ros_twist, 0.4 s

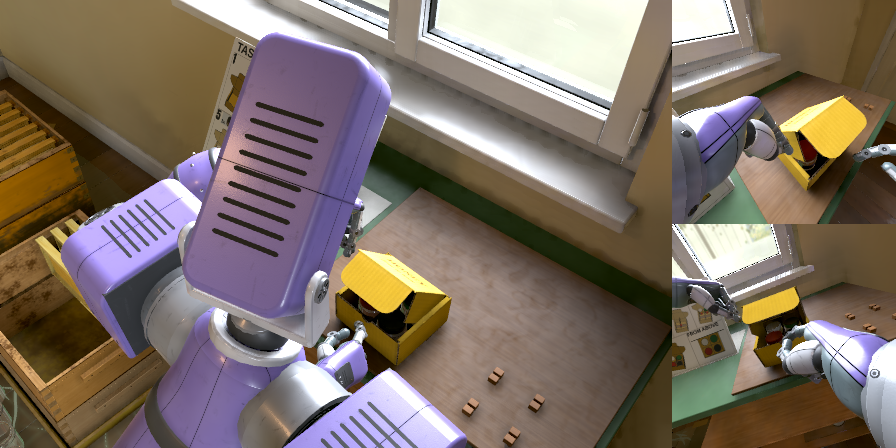R 289 119 94, 26 75 -62, 95 -32 0, 0, tips 33 78 94, 29 110 121, 5 40 64, -10 37 59. L 427 211 152, -16 -44 -88, -94 35 0, 0, tips 9 -51 121, 19 -40 121, 6 -45 63, -10 -43 56. Base. Camera -141 -379 1071, 47 51 -72, 74 -67 0

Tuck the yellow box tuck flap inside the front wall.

right_twist: {linear: {x: 0.000, y: 0.000, z: 0.000}, angular: {x: 0.00, y: 0.00, z: 0.00}}
right_gripper: {position: 0.000}
right_thumb: {thumb_x: 0.000, thumb_y: 0.000, thumb_z: 0.000}
right_index: {index_x: 0.000, index_y: 0.000, index_z: 0.000}
right_middle: {middle_x: 0.000, middle_y: 0.000, middle_z: 0.000}
right_ring: {ring_x: 0.000, ring_y: 0.000, ring_z: 0.000}
left_twist: {linear: {x: 0.062, y: -0.081, z: 0.076}, angular: {x: 0.00, y: 0.00, z: 0.00}}
left_gripper: {position: 0.000}
left_thumb: {thumb_x: 0.000, thumb_y: 0.000, thumb_z: 0.000}
left_index: {index_x: 0.000, index_y: 0.000, index_z: 0.000}
left_middle: {middle_x: 0.000, middle_y: 0.000, middle_z: 0.000}
left_ring: {ring_x: 0.000, ring_y: 0.000, ring_z: 0.000}
cmd_vel: {linear: {x: 0.000, y: 0.000}, angular: {z: 0.000}}
